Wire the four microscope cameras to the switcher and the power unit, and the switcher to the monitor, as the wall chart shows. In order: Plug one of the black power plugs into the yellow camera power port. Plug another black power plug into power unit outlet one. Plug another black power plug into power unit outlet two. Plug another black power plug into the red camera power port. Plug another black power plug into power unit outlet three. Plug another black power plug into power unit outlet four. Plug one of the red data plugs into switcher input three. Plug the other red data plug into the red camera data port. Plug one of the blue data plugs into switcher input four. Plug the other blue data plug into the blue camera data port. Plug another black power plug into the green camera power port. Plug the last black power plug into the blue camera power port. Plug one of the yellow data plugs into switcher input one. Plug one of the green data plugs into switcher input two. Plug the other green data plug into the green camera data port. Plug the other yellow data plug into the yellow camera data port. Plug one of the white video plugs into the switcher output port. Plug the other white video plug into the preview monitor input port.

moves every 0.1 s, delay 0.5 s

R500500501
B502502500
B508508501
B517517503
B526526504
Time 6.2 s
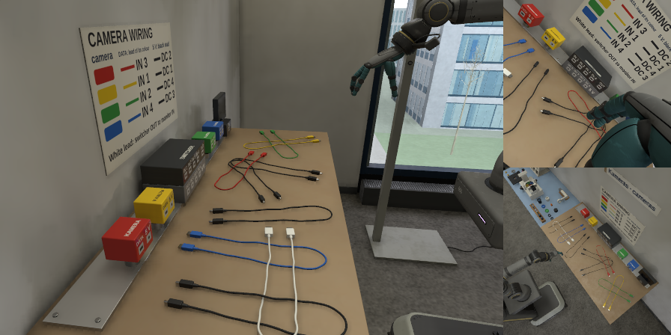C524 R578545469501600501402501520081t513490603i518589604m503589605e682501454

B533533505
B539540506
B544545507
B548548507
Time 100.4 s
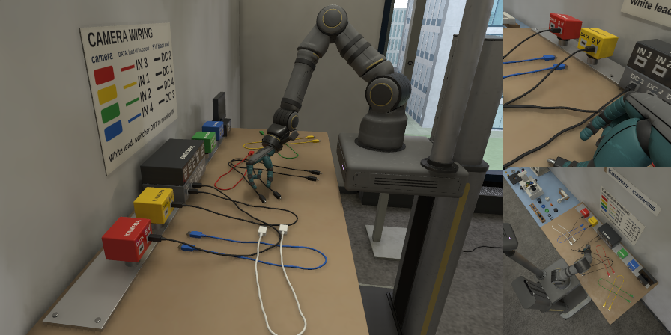C524 R507613471517587454405502469017t512519604i513560606m505536563e560511534

R500505500
hold
R500501500
R500501500
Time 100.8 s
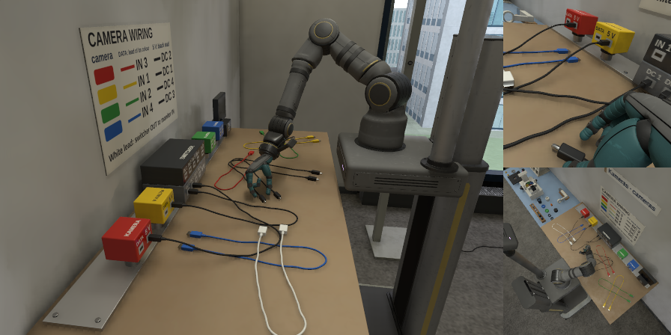C524 R507619470519587454407501464017t512519604i513560606m505536563e557517536

hold
hold
Rt500505500i500494500
hold
Ri500494500
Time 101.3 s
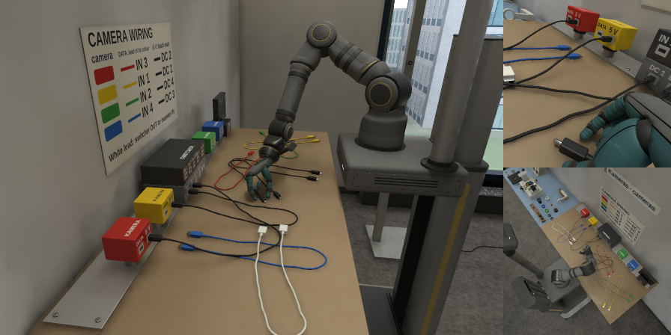C524 R507621470519587455407501464017t513519604i513560606m505536563e555518536

Rt499504500i500493500
Rt499504500i500493500
Ri501492499
Rt500504500i501492499
Rt500504500i501493499
Rt500505499i501494498
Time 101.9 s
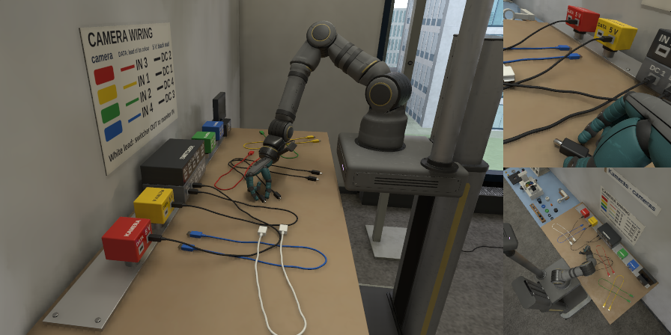C524 R507621470518587454407501464009t513523604i513554606m505536563e555518536

Rt501515495i503485493m500500498
Rt502524489i505477487m500500497
Rt502526488i504476487
Rt502526488i504476487m500500497
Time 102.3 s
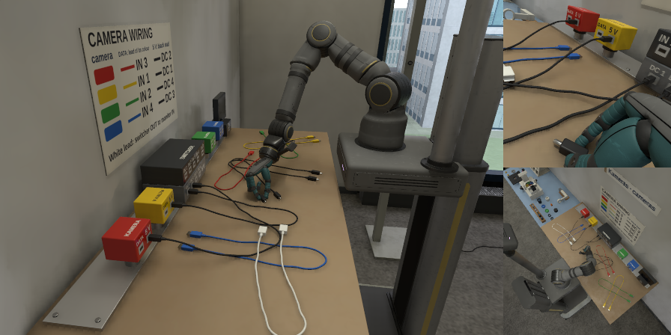C524 R507621470518587455407501464003t513526605i513547606m505536563e555518536

Rt502526489m500500497
R500497500
R500491500i505475487m500500497
R499483501500502500500t502523491i505478489
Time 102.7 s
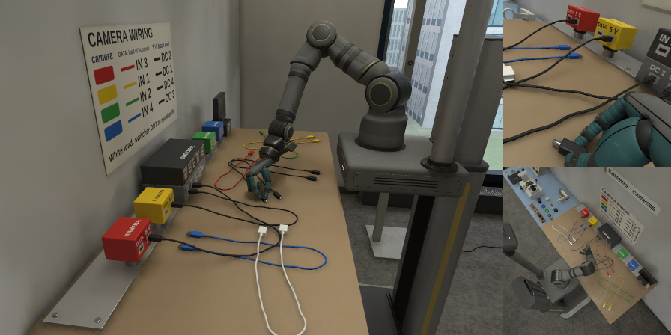C524 R507621470519587455407501464001t514527604i514546605m505536560e555518536

R499477501500504500500t502515495i503485494m500500497
R499478502500509499500t501511496i502488495
R499483502500514499500m500500498
R499489503500519499500t502511497m500501498
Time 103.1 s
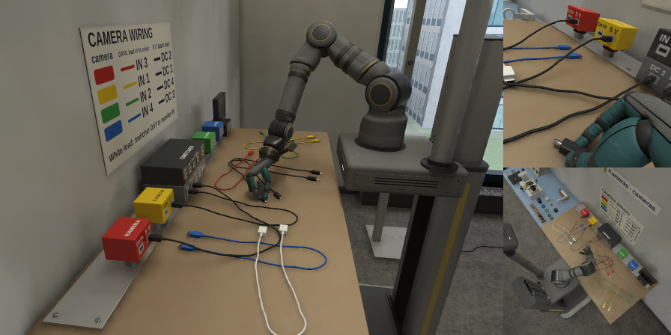C524 R507620470519587455407501464001t513528604i514546605m505536557e556518536

R498493504500522500500
R497494505500524501500
R497495506501524501500t503514495i502487495
R497495506501524501500t503517494i503485494
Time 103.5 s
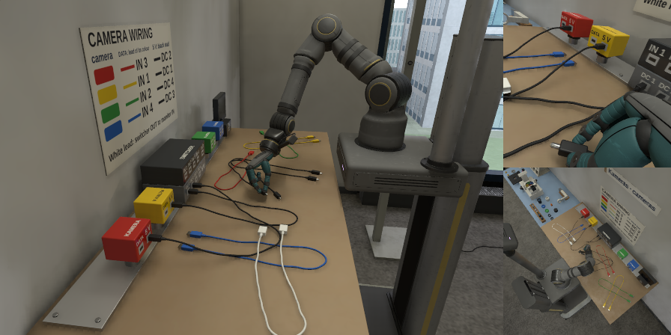C524 R507614470516587453405501470002t512527604i514546605m505537554e559511533

R497495506501524500500t502514495i502487495
R497495506500524500500t502512496i502488495
R498495506500525500500t503512496i500486494
R498496505500524500500t503511497i502487495
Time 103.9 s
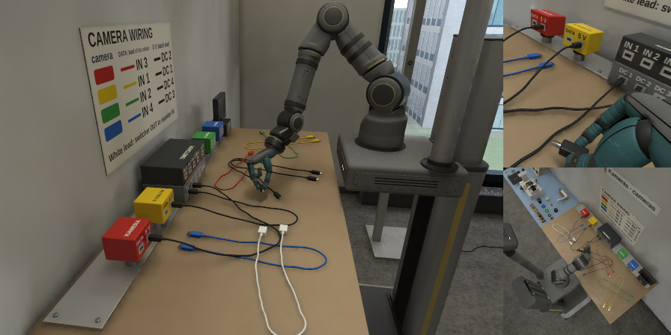C524 R506612471506587451401502490003t513527604i514546605m505538553e559505524

R498496505501524500500t502513496i501486494
R498496505501524500500t502512496i501488495
R498496505501524500500t503515495i502485494
R498497504500524500500t503517494i503483493
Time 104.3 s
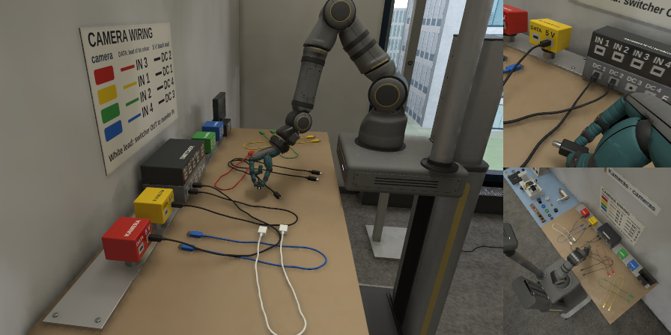C524 R505611473492587451402501518002t513528604i515547606m505538553e560500512

R497496504500524500500t503520493i502480491
R497496504500524500500t502513496i500487494
R498496504500524500500t502512496i500488495
R498496504501524500500t503513496i501487495
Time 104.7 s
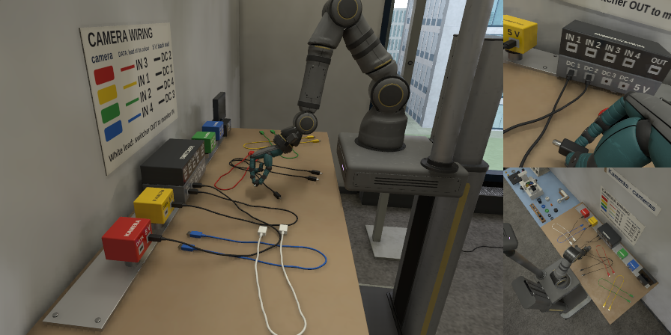C524 R504610475480587455409501542002t514527604i515546606m505538553e562498504

R498496504501524500500t503512496i501488495
R495497504500524499500
R492498505500524499500t502512496
R487500505500524500500
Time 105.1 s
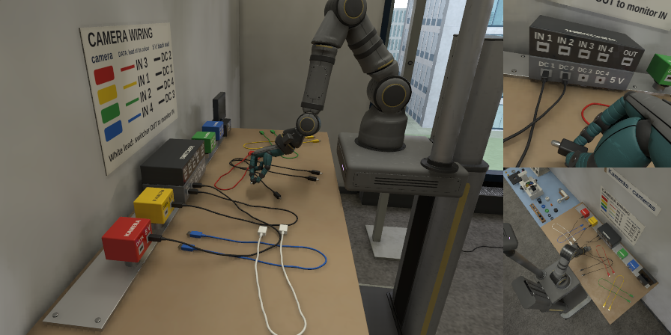C524 R503608477470587461423501564002t514527604i515546606m505538553e562497499

R484501506500524500500
R482503506500524500500
R480503507500524500500
R480503507500524500500
